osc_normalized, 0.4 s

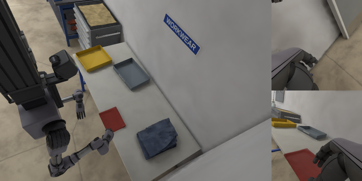R 353 -152 983, 3 44 -90, 84 48 26, 32, tips 15 23 124, 23 70 125, 5 70 125, -13 70 121, -33 71 109. L 229 193 846, 0 -2 -100, 32 95 -2, 96, tips 15 10 124, 26 -104 125, 5 -103 125, -16 -104 122, -39 -99 105. Base. Camera 131 -629 2415, 39 43 -81, 86 -48 16

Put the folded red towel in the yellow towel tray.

[0.006, 0.054, -0.120, -0.001, -0.124, -0.073, -0.09, 0.000, -0.064, 0.000, 0.004, 0.056, 0.000, 0.000, 0.066, 0.000, -0.009, 0.055, 0.001, -0.014, 0.055, 0.000, 0.097, -0.049, 0.026, -0.142, 0.002, 0.339, -0.57, -0.005, -0.078, 0.004, -0.006, 0.083, 0.003, 0.000, 0.076, 0.000, 0.009, 0.074, 0.000, 0.016, 0.074, 0.027, -0.002, 0.001, 0.000]
